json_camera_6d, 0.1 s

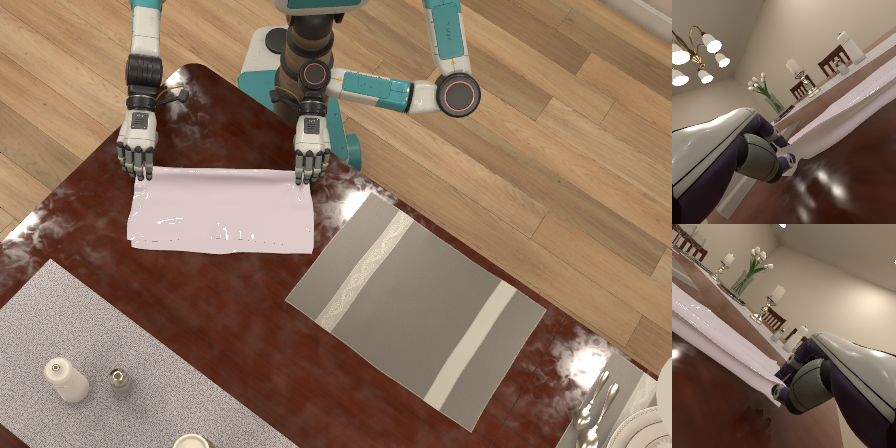R -411 -108 1670, -11 85 51, 7 52 -85, 0, tips 14 36 122, 21 51 120, 3 49 124, -13 48 120, -28 50 106. L -77 -105 1714, -11 85 51, -6 -52 85, 0, tips 18 -46 121, 21 -61 122, 4 -50 124, -12 -49 119, -28 -52 107. Camera 1557, 12 -40 -91
{"right": {"position": [-0.411, -0.108, 1.670], "rotation": [0.992, 0.052, 0.119, 0.075, 0.516, -0.853], "gripper": 0.000, "thumb": [0.014, 0.036, 0.122], "index": [0.021, 0.051, 0.120], "middle": [0.003, 0.049, 0.124], "ring": [-0.013, 0.048, 0.120], "little": [-0.028, 0.050, 0.106]}, "left": {"position": [-0.077, -0.105, 1.714], "rotation": [-0.992, -0.057, -0.109, -0.064, -0.519, 0.852], "gripper": 0.000, "thumb": [0.018, -0.046, 0.121], "index": [0.021, -0.061, 0.122], "middle": [0.004, -0.050, 0.124], "ring": [-0.012, -0.049, 0.119], "little": [-0.028, -0.052, 0.107]}}

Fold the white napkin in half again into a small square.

{"right": {"position": [-0.411, -0.106, 1.661], "rotation": [0.992, 0.051, 0.117, 0.072, 0.532, -0.844], "gripper": 0.000, "thumb": [0.016, 0.049, 0.117], "index": [0.021, 0.047, 0.118], "middle": [0.004, 0.044, 0.121], "ring": [-0.013, 0.048, 0.120], "little": [-0.028, 0.050, 0.106]}, "left": {"position": [-0.075, -0.103, 1.705], "rotation": [-0.993, -0.056, -0.107, -0.061, -0.534, 0.843], "gripper": 0.000, "thumb": [0.016, -0.054, 0.118], "index": [0.021, -0.058, 0.122], "middle": [0.005, -0.044, 0.122], "ring": [-0.012, -0.049, 0.119], "little": [-0.028, -0.052, 0.107]}}
